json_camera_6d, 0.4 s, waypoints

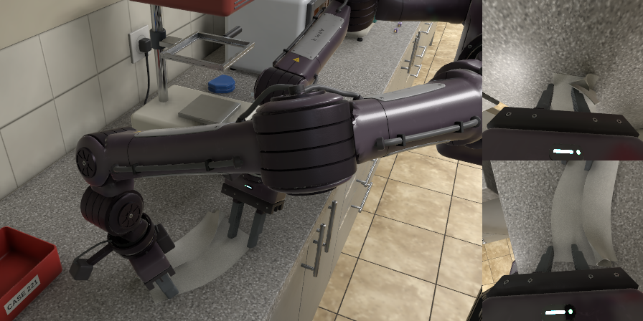R 3 144 899, -22 94 27, -82 -33 47, 35. L -129 205 800, 24 68 69, -52 -51 68, 35. Camera 647, 2 -82 -57
{"right": {"position": [0.003, 0.144, 0.899], "rotation": [-0.533, 0.119, -0.838, -0.818, -0.326, 0.474], "gripper": 0.035}, "left": {"position": [-0.129, 0.205, 0.800], "rotation": [-0.820, 0.523, -0.231, -0.520, -0.513, 0.683], "gripper": 0.035}}

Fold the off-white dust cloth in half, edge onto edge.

{"right": {"position": [0.000, 0.143, 0.901], "rotation": [-0.536, 0.118, -0.836, -0.814, -0.337, 0.474], "gripper": 0.032}, "left": {"position": [-0.120, 0.200, 0.811], "rotation": [-0.818, 0.526, -0.233, -0.517, -0.495, 0.698], "gripper": 0.032}}
